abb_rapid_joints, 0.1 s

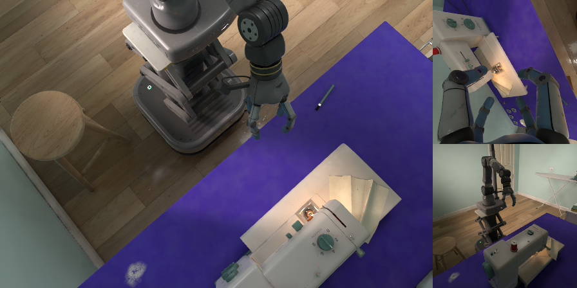R joints 5 8 102 -16 40 -96, 467 -81 1065, 49 -23 -84, -9 95 -31, 70, tips 0 -46 123, 37 0 123, 0 37 123, -37 0 123. Torso joints 180. Camera 565 -313 1787, -18 15 -97, 66 75 -1
MoveAbsJ [5.2,7.8,102.1,-16.2,40.2,-95.6], vmax, fine, tool0;
g_MoveTo 70.2;
Set_thumb [0.0,-46.3,123.1];
Set_index [37.3,0.0,123.3];
Set_middle [0.0,37.3,123.3];
Set_ring [-37.3,0.0,123.3];
Set_torso [180.0];

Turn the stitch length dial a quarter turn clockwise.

MoveAbsJ [10.9,9.2,108.4,-20.9,22.7,-97.8], vmax, fine, tool0;
g_MoveTo 50.2;
Set_thumb [0.0,-35.3,123.1];
Set_index [25.3,0.0,123.3];
Set_middle [0.0,25.3,123.3];
Set_ring [-25.3,0.0,123.3];
